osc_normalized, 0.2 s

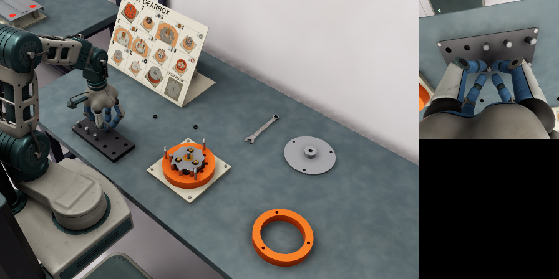R 332 238 921, 0 0 -100, 79 61 0, 24, tips 0 -21 157, 22 0 158, 0 21 157, -22 0 158. Base. Camera -242 -740 1966, 52 46 -72, 67 -74 0

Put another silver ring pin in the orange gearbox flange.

[-0.005, 0.001, -0.060, 0.000, 0.000, 0.000, 0.72, 0.000, 0.013, 0.000, -0.016, 0.000, 0.000, 0.000, -0.013, -0.001, 0.019, 0.000, 0.000, 0.000, 0.000, 0.000]
